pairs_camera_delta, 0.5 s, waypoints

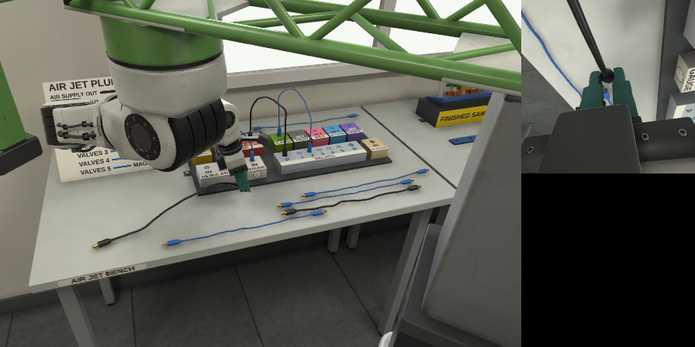R -48 29 1126, 23 76 61, -24 -56 79, 15. Base. Camera 755, 2 -82 -57

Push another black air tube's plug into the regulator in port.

position x=-33 y=-40 z=+10 rotation rx=-8.8 ry=-20.4 rz=+28.6 grip=-15 | base forward=+0 left=+0 turn_left=+0.0
